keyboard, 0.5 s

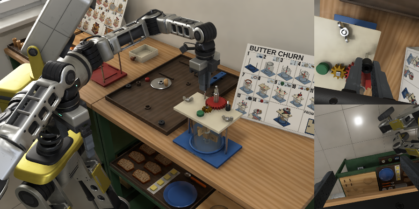R -259 638 747, 0 100 0, -71 0 70, 110. L 119 745 1149, -1 100 0, 73 1 69, 16. Base. Camera 970, -4 58 81, 100 7 0

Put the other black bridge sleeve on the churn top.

L> a1 f7 x5
